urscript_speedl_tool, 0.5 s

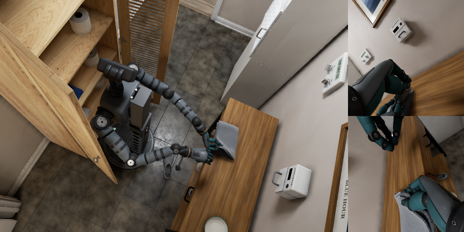R 498 1527 431, 97 10 -23, -25 54 -80, 2, tips 12 36 125, 20 54 126, 3 53 127, -13 46 121, -28 48 109. L 401 1454 316, 69 71 -14, -70 70 14, 0, tips 13 -40 124, 22 -49 125, 5 -50 125, -13 -51 122, -27 -53 109. Camera 2402, 12 92 38, 99 -13 0

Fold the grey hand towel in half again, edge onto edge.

speedl(in_tool([-0.002, 0.003, -0.001, -0.04, 0.05, 0.21]), a=5) # right
rq_move(255) # right
set_thumb([0.000, 0.000, 0.000]) # right
set_index([0.000, 0.000, 0.000]) # right
set_middle([0.000, 0.000, 0.000]) # right
set_ring([0.000, 0.000, 0.000]) # right
set_little([0.000, 0.000, 0.000]) # right
speedl(in_tool([0.000, 0.000, 0.000, 0.00, 0.00, 0.00]), a=5) # left
rq_move(255) # left
set_thumb([0.000, 0.000, 0.000]) # left
set_index([0.000, 0.000, 0.000]) # left
set_middle([0.000, 0.000, 0.000]) # left
set_ring([0.000, 0.000, 0.000]) # left
set_little([0.000, 0.000, 0.000]) # left
